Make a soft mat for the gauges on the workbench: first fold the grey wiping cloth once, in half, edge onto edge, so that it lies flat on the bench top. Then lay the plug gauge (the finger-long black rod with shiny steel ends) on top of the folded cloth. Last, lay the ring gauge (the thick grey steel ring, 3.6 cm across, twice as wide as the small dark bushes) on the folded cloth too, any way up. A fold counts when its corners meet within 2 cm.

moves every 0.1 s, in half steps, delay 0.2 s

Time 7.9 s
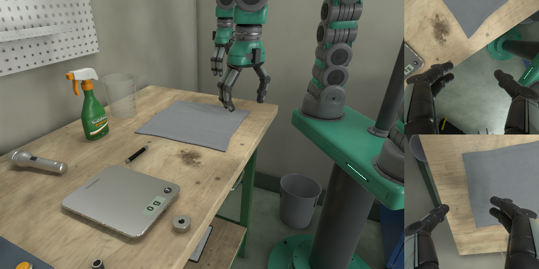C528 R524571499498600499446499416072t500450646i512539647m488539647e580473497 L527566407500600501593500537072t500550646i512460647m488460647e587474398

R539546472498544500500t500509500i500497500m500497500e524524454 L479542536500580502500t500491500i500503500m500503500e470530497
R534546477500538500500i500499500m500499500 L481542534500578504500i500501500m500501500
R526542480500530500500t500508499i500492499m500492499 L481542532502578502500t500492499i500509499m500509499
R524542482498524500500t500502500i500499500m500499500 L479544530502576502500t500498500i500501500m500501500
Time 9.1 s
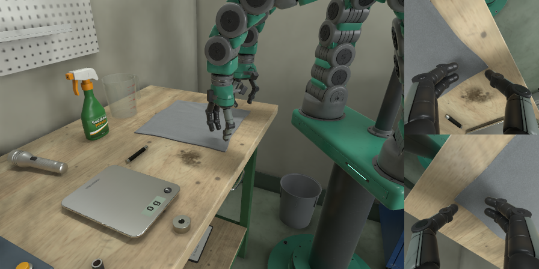C528 R540598487497600499407497463048t500466645i512532646m488532646e588485479 L515598427500600503539503408048t500533646i512468647m488468647e565495403

hold
R500502500 L500502500
R500514500 L500514502
R500526498 L498526502
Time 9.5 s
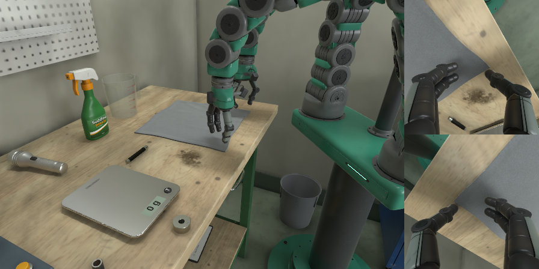C528 R540599487497600499407497463048t500466645i512532646m488532646e587486479 L515599427499600502537503407048t500533646i512468647m488468647e565496403

R500528498 L498528500
R498524500 L500524500
R498520500 L500522500
R498518500 L500518500
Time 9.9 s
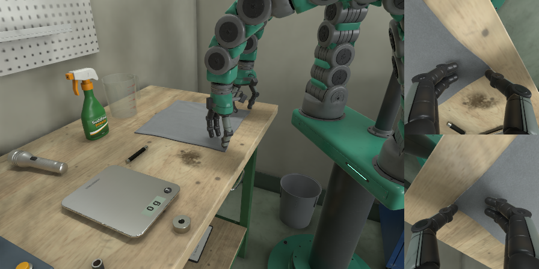C528 R540604487498600499407498463048t500466645i512532646m488532646e584488479 L515604427499600502537503407048t500533646i512468647m488468647e563499403

R500510500 L500510500
R500504500 L500506500
Rt500501500
hold
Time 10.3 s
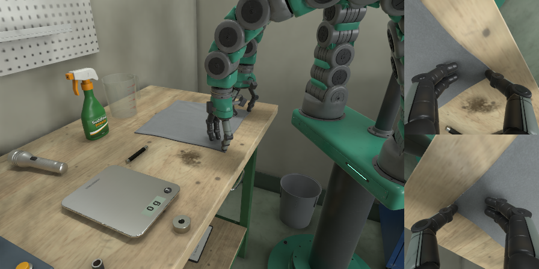C528 R540606487497600499407497463048t500466645i512532646m488532646e583489479 L515606427499600502537502407048t500533645i512468647m488468647e562499403

hold
R500506500
Rt500503501i500498501m500498501 Lt500498500i500503500m500503500
R496506498t500504500i500496500m500496500 L498506504t500495499i500504499m500504499
R492506497t500505500i500495500m500495500 L495506508502500500500t500482495i500514497m500514497
R490506495500500502500t500505500i500495500m500495500 L495506512t500471490i500522494m500522494
R488504495t500507500i500493500m500493500 L497504512502500500500t500470488i500524493m500524493
R488506495498500502500t500511500i500491500m500491500 L497504510502500500500t500478491i500520494m500520494
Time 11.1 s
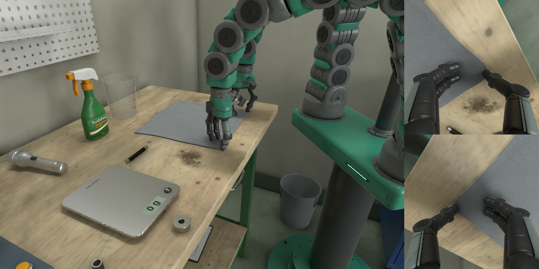C528 R539606487497600499407497463041t500469645i512528646m488528646e582489479 L514606428499600503537503407031t500523643i512475645m488475645e562500404

R490506497498500502500t500511497i500492498m500492498 L495504510t500487496i500515496m500515496
R490504497t500523492i500484495m500483495 L495504510502500500500t500488496i500513496m500513496
R490506495t500529486i500477491m500476491 L497506510t500487495i500514495m500514495
L497508508t500486493i500515494m500515494
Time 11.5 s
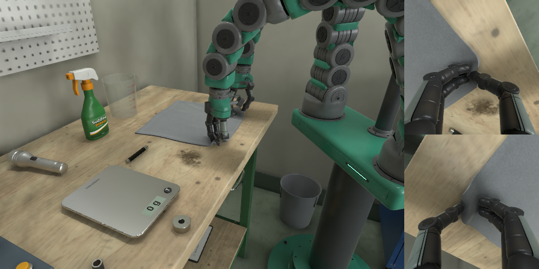C528 R536606486496600498407496463022t500480644i512519645m488519645e581489479 L513607430499600504537504407000t500505638i512490642m488490642e561501405

Rt500516492i500484494m500484494 Lt500485493
Rt500516492m500484494 Li500516494m500516494
Ri500484494
Rt500517491m500483493 L502508502t500484492i500516493
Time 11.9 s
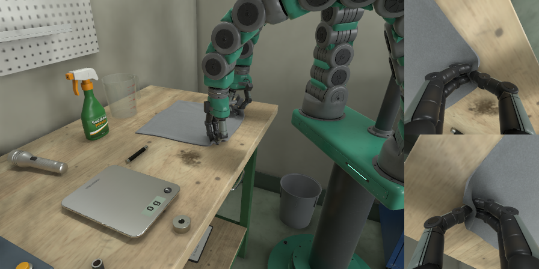C528 R535606485496600498407496463000t500493640i512509643m488509643e580489479 L513607431499600504537504407000t500505639i512491643m488491643e561501406

Rt500518490i500483493m500483492 Lt500483491i500517492m500517492
L502508502500500500500
R498496502t500519490i500483492m500482492 L500502502
R498488502 L498494504
R494472503i500483492 L493476505
R489456507t500520489i500482492m500481491 L489458505t500482491i500518492m500518492
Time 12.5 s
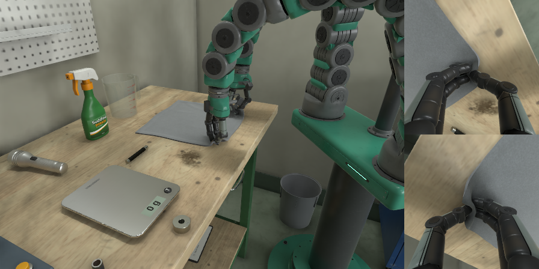C528 R535606486496600498407495463000t500493641i512508644m488509644e580489479 L513606431498600504537505407000t500505640i512491644m488491644e561501405

R485452507i500481491 L487452505t500482490
R485458505t500520488 L485456505i500519491m500519491
R492476503t500521488m500480490 L491474505t500481489i500520490
R496492502 Lm500520490
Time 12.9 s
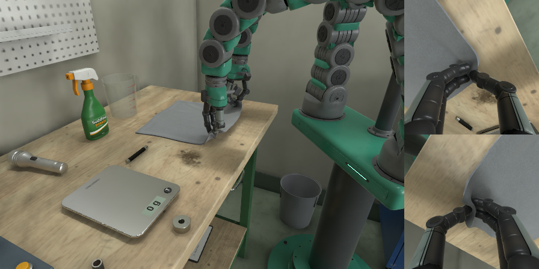C528 R533597487496600498407495463000t500493641i512508644m488509645e583486479 L510598432498600505537505407000t500504641i512490645m488490645e562497407

L500500500
hold
Ri500480491
hold
Ri500480490
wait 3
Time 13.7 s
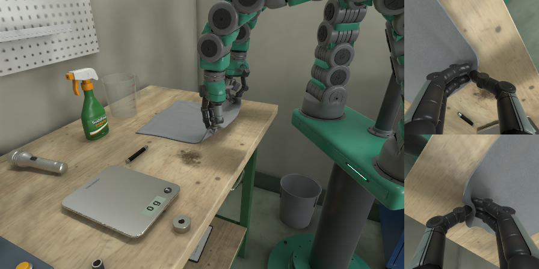C528 R532595487496600498407496463000t500493642i512508645m488508645e583485480 L510596433498600504537505407000t500504641i512490645m488490645e562496407

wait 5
R485492507500516500500 L487492505500484500500
R471484513500532500500 L473482512500468500500
R458480518498546498500 L458476518498454498500
R450476519498554498500 L450472521498446498500
R446480523498558498500 L452478524498442498500
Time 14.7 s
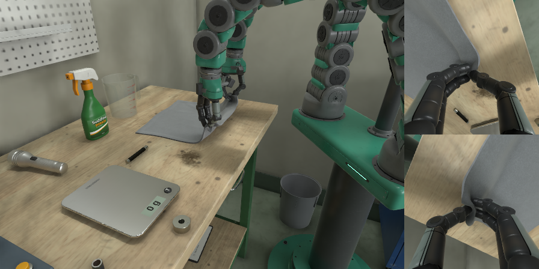C528 R528592489496600499402496478000t500493642i512508645m488508645e581485479 L506593434498600504551504414000t500504641i512491645m488490645e561496410

R448486523498558498500 L450486523500442500500
R446494523498560500500 L450492523500442500500
R448502523500560500500t500521487 L450500523498440498500
R448510521500558500500 L448508523498440500500
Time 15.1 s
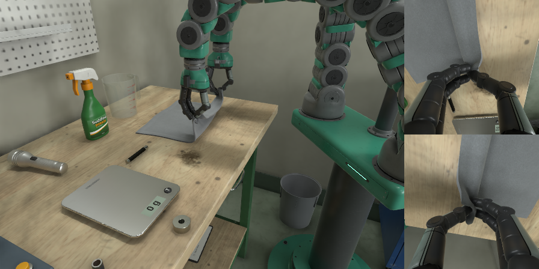C528 R517589494498600499402498521000t500494642i512507645m488508645e572487478 L495589439499600503582503443000t500504641i512491645m488490645e554497419

R448518523500558500500m500480490 L452516522498442500500
R448522523498558500500e449534511 L450524521498442500500
R448526523498558500500e448536515 L450528523498442502500
R450530521500558500500e448532521 L452532524498442500500e463564547
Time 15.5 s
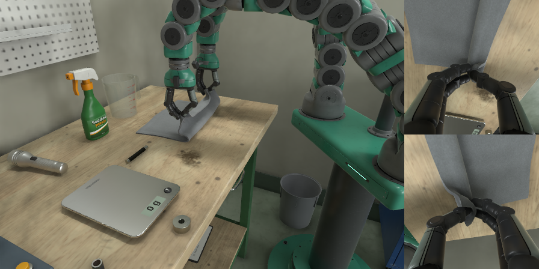C528 R505591498498600500421499561000t500494642i512507645m488508645e562492480 L484591444500600502599500483000t500504641i512492645m488490645e545504428

R450530519500556500500e449530525 L452528522498444500500
R458524520500548500500 L458528516498452502500t500480488
R468516515500536502500 L469522511498464502500e478542524
R483510508500520502500 L483510506500480502500e487518509
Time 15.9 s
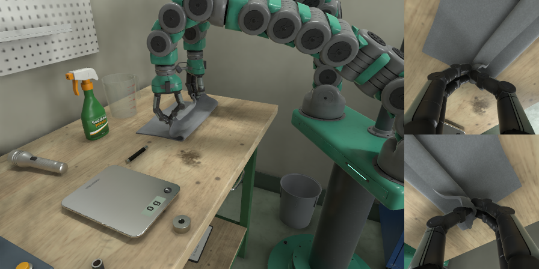C528 R495597503500600500452500588000t500494642i512507645m488508645e550500484 L474597449501600500597499525000t500505641i512492645m488490645e536518438

Le496504502
Lm500521490
hold
Li500519490
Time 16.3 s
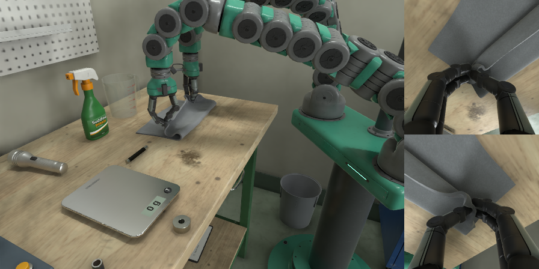C528 R492599504500600501464499593000t500494642i512507645m488508645e546502487 L471599450500600500593500537000t500505641i512492645m488490645e533524441

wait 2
L498502498
hold
L500500498
hold
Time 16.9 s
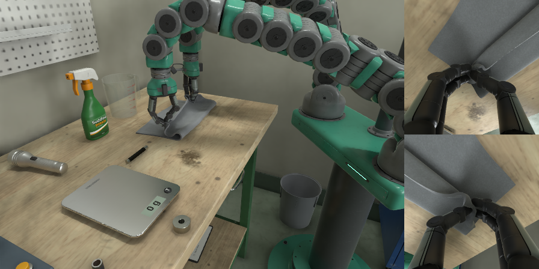C528 R492599504500600501463499593000t500494642i512507645m488508645e547502486 L471599450499600500593500537000t500505641i512492645m488491645e533524441

hold
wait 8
R487504507 L487504505
R473508512 L475506510500500502500e479524508
R466508515 L469510513e474524502
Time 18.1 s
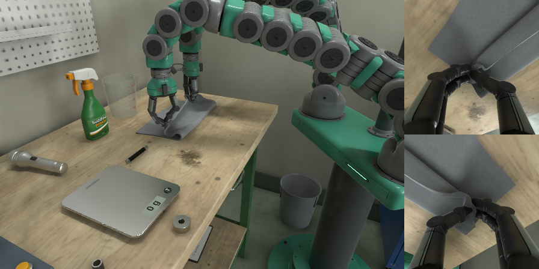C528 R492599504500600501463499593000t500494642i512507645m488508645e547502486 L471599450499600500593500537000t500505641i512492645m488491645e533523441

R464506515 L465508513502500504500e472524497
R466506515 L467510511502500504500e474526496
R473508512 L473510512m500520490e478522494
R483504506t500513493i500489494m500487494 L485504507502500502500t500488493i500512494m500513494e488510495
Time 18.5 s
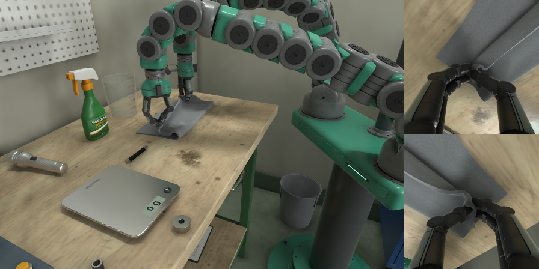C528 R485600507500600501463499593000t500494642i512507645m488508645e541505492 L465600452498600500593502537000t500505641i512492645m488491645e528529442

Rt500497500i500503499m500501499 Lt500504501i500498500m500499499
R500500502t500486503i500513501m500512501 Lt500516504i500488502m500489501
Rt500484504i500514502m500513502 Lt500518504i500487502m500487501
Rt500484504i500513502m500513502 Lt500518504i500487502m500487502
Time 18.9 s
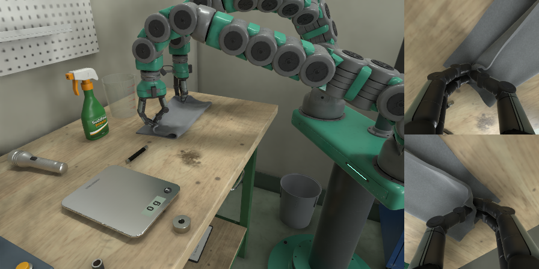C528 R481602509500600501463499593000t500493642i512508645m488509645e538506495 L461601454497600501593503536000t500506642i512491645m488491645e525532441

Rt500493502i500506502m500506501 L500500500t500507501i500494500m500495501
Rt500499500i500501500m500501500 Lt500501500i500499500
R498500502500498500500t500499500i500502500m500502500 L496500500500502502500t500501500i500497500m500498500
R487500513500486500500t500493500i500508500m500508500 L482498500499514506500t500507500i500492500m500492500
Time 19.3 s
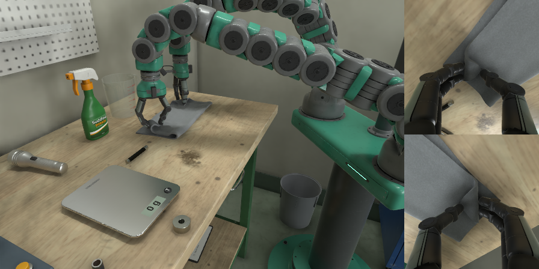C528 R482602509500600501463499593029t500476646i512522647m488522647e538506495 L461601454497600501593503536029t500524646i512478647m488478647e525532441

R477500526500472500500t500492500 L466496499501528510500
R471500533498462500500 L456496496501536514500
R471496535498460500500 L454496496500538516500
R475476532500468500500 L462476496502532518500
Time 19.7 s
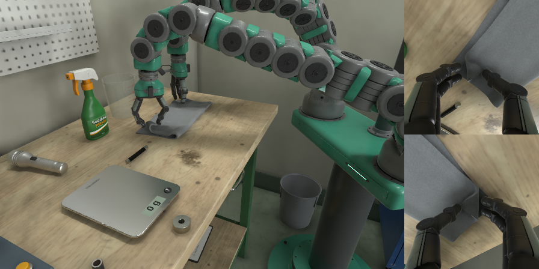C528 R478601513500600501451499587041t500470646i512528647m488528647e534507501 L456600454491600502597508523041t500530646i512472647m488472647e523535440

R484452523500480500500 L472452495502522518500
R501438508 L497436494503510512500
R521434494 L517436490
R540442482 L538438483500500500500
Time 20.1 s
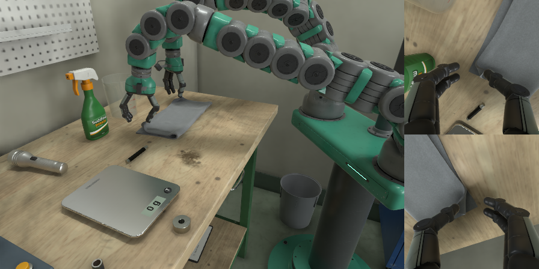C528 R474595519500600500434500575044t500469646i512530647m488530647e533503507 L449594453480598506598519503044t500531646i512470647m488470647e525529436

R547452474 L550454481499500494500
R542464478 L546462482499500492500
R532474483 L533478487
R517488490500500498500 L517486494498500496500
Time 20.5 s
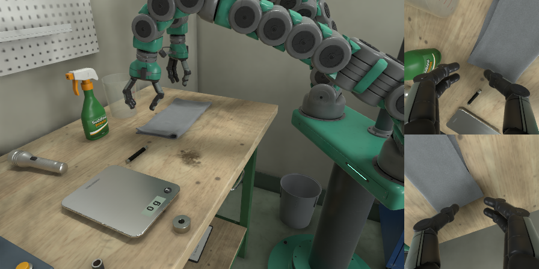C528 R481584515499600500434500575044t500469646i512530647m488530647e540496502 L456583450480598506598520503044t500531646i512470647m488470647e531516433

hold
R500500500
hold
hold
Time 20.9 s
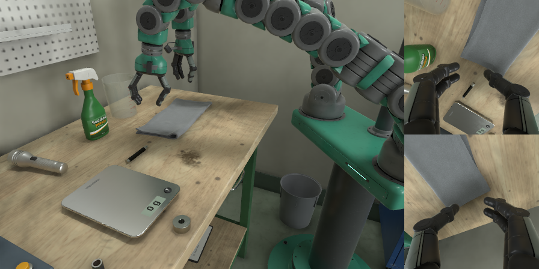C528 R485580513500600500434500575044t500469646i512530647m488530647e544493499 L460580448483598505599517502044t500531646i512470647m488470647e534512432

Lt500507502i500493502m500493502
Lt500518504i500479504m500479504
Lt500535502i500467502m500465502
Lt500534499i500467499m500465498
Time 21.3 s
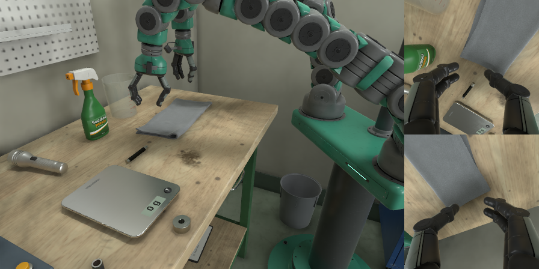C528 R485580513500600500434500575044t500469646i512530647m488530647e544493499 L460580448484599505599516503050t500534647i512467648m488467648e533513432

Lt500527496i500474496m500474496
hold
hold
hold
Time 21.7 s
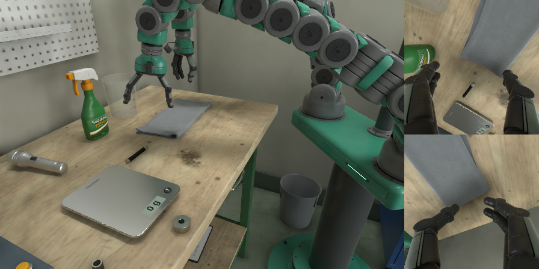C528 R485580513500600500434500575044t500469646i512530647m488530647e544493499 L460580448484599505599516503124t500571647i512431648m488429648e533513432

R501494508 L498504482500506500500t500498500i500502500m500502500
R502488516 L492512459498514498500t500492500i500508500m500508500
R502484524 L486518434496520496500t500488500i500512500m500511500
R503480532 L483524422494526495500t500489499i500511499m500510499
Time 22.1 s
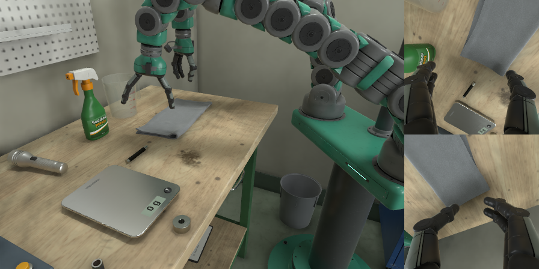C528 R485579515500600500434500575044t500469646i512530647m488530647e544493500 L459581444485599505599516498125t500571646i512430647m488429647e532513430

R504476539 L482526410494530497500t500492499i500511499m500510499
R506472543 L482532410492530495500t500494500i500511500m500510500
R506472545 L484540418493530493500t500495500i500512500m500512500
R506474545 L486548432495528493500t500495500i500513499m500512500
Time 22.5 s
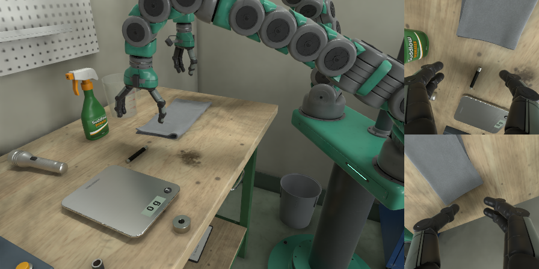C528 R486575521500600500434500575044t500469646i512530647m488530647e545491504 L456586428488599504597513479101t500560645i512443646m488441647e528517422

R505478537 L489554449495524493500t500493500i500512495m500511498
R503480532 L491560463497518492500t500492500i500512489m500512492
R502484524 L494550477499512494500t500491500i500513486m500513487
R500490516 L497540486499508494500t500491497i500511489m500512486e483534484
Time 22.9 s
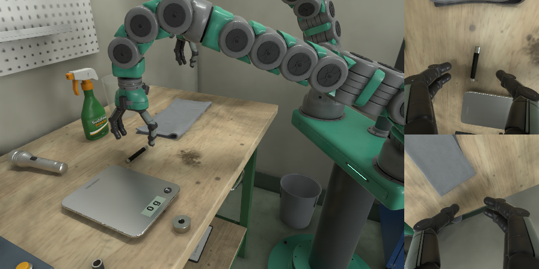C528 R487569531500600500434500575044t500469646i512530647m488530647e546487512 L453598414495600502591505459076t500552646i512460642m488457644e519532412

R501494508 L498526496498506496500t500491494i500511494m500511491e491520489
R500498502 Lt500491490i500503498m500509496
Lt500489487i500504499m500503499
R500500500 Lt500489489i500503499m500504499
